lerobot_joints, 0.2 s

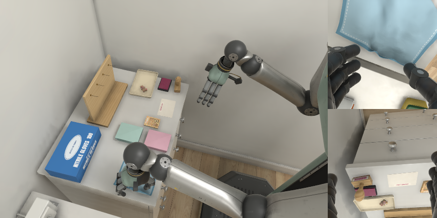R joints -12 -1 4 131 2 -104 -97, 419 -260 927, 25 0 -97, 0 100 0, 126, tips 0 -75 145, 23 74 147, 0 74 147, -23 74 147. L joints 21 2 -11 81 5 -99 22, 593 208 851, 6 8 -100, -95 -30 -8, 60, tips 0 40 145, 23 -39 147, 0 -39 147, -23 -39 147. Torso joints 839. Camera 452 456 1714, 12 -57 -81, -97 -26 4
{"right_j1.pos": -12.0, "right_j2.pos": -1.4, "right_j3.pos": 4.3, "right_j4.pos": 130.7, "right_j5.pos": 2.1, "right_j6.pos": -103.8, "right_j7.pos": -96.5, "right_grip.pos": 100, "right_thumb_x.pos": 0.0, "right_thumb_y.pos": -75.3, "right_thumb_z.pos": 145.1, "right_index_x.pos": 23.0, "right_index_y.pos": 73.6, "right_index_z.pos": 146.7, "right_middle_x.pos": 0.0, "right_middle_y.pos": 73.6, "right_middle_z.pos": 146.7, "right_ring_x.pos": -23.0, "right_ring_y.pos": 73.6, "right_ring_z.pos": 146.7, "left_j1.pos": 21.1, "left_j2.pos": 2.3, "left_j3.pos": -10.6, "left_j4.pos": 81.3, "left_j5.pos": 4.9, "left_j6.pos": -99.1, "left_j7.pos": 22.3, "left_grip.pos": 48, "left_thumb_x.pos": 0.0, "left_thumb_y.pos": 39.5, "left_thumb_z.pos": 145.1, "left_index_x.pos": 23.0, "left_index_y.pos": -38.7, "left_index_z.pos": 146.6, "left_middle_x.pos": 0.0, "left_middle_y.pos": -38.6, "left_middle_z.pos": 146.7, "left_ring_x.pos": -23.0, "left_ring_y.pos": -38.7, "left_ring_z.pos": 146.7, "t1.pos": 839.5}

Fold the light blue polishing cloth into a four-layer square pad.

{"right_j1.pos": -12.0, "right_j2.pos": -1.4, "right_j3.pos": 4.3, "right_j4.pos": 130.7, "right_j5.pos": 2.1, "right_j6.pos": -103.8, "right_j7.pos": -96.5, "right_grip.pos": 100, "right_thumb_x.pos": 0.0, "right_thumb_y.pos": -75.3, "right_thumb_z.pos": 145.1, "right_index_x.pos": 23.0, "right_index_y.pos": 73.6, "right_index_z.pos": 146.8, "right_middle_x.pos": 0.0, "right_middle_y.pos": 73.6, "right_middle_z.pos": 146.8, "right_ring_x.pos": -23.0, "right_ring_y.pos": 73.6, "right_ring_z.pos": 146.8, "left_j1.pos": 22.3, "left_j2.pos": 0.3, "left_j3.pos": -6.8, "left_j4.pos": 79.5, "left_j5.pos": 0.6, "left_j6.pos": -99.1, "left_j7.pos": 15.0, "left_grip.pos": 53, "left_thumb_x.pos": 0.0, "left_thumb_y.pos": 44.5, "left_thumb_z.pos": 145.1, "left_index_x.pos": 23.0, "left_index_y.pos": -42.7, "left_index_z.pos": 146.6, "left_middle_x.pos": 0.0, "left_middle_y.pos": -42.6, "left_middle_z.pos": 146.7, "left_ring_x.pos": -23.0, "left_ring_y.pos": -42.7, "left_ring_z.pos": 146.7, "t1.pos": 839.5}
